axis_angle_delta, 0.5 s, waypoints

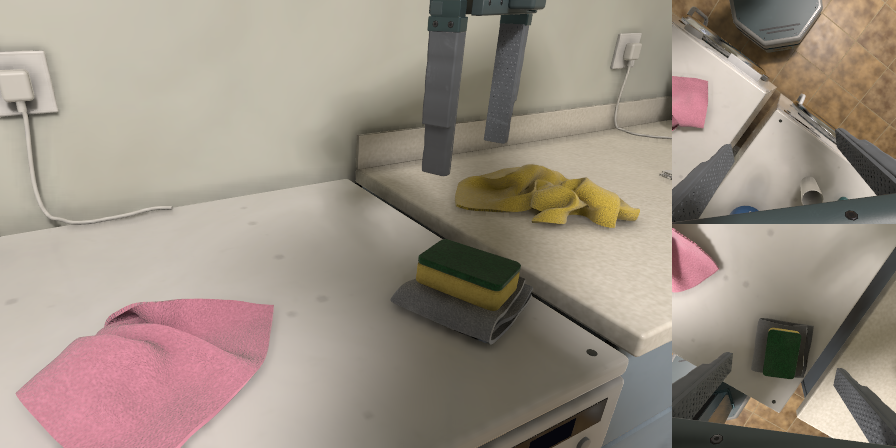R 291 -552 180, 0 0 -100, -36 -93 0, 128. L 593 -36 288, 0 0 -100, 0 100 0, 128. Camera 279 -72 307, 27 -86 -42, -95 -30 1

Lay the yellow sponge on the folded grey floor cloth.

done
